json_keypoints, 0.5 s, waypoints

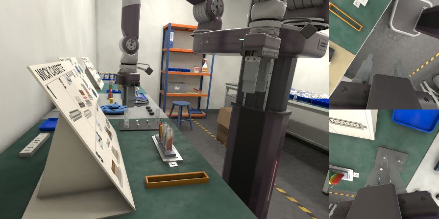R 405 -244 108, 0 0 -100, 5 -100 0, 28. L 267 191 232, 0 0 -100, -100 -8 0, 50. Base. Camera 746 456 284, -58 -78 -24, -81 59 6
{"right": {"points": [405.2, -244.1, 227.7, 404.1, -220.0, 107.7, 406.7, -267.7, 107.6]}, "left": {"points": [267.0, 190.7, 352.2, 232.1, 188.0, 232.2, 302.1, 193.8, 232.2]}, "base": [0.0, 0.0, 0.000]}

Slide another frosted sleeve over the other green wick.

{"right": {"points": [402.8, -245.1, 191.9, 401.9, -221.3, 71.9, 403.7, -269.0, 71.9]}, "left": {"points": [267.1, 191.0, 352.1, 232.2, 188.2, 232.1, 302.2, 194.0, 232.2]}}
